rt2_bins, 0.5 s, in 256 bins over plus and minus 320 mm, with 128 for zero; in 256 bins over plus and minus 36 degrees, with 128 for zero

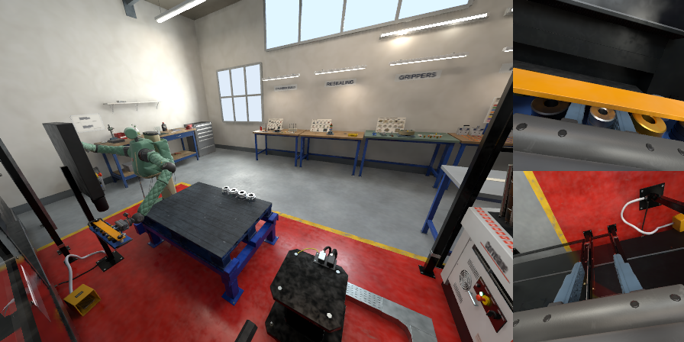R 565 -329 988, 26 0 -97, 0 100 0, 46. L 794 867 716, 100 0 10, 0 -100 0, 31. Base. Camera 1009 2334 1537, -77 -51 -39, -53 84 -5

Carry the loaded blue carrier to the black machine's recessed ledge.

0 128 128 128 128 128 128 149 128 128 128 128 128 128 183 137 128 128
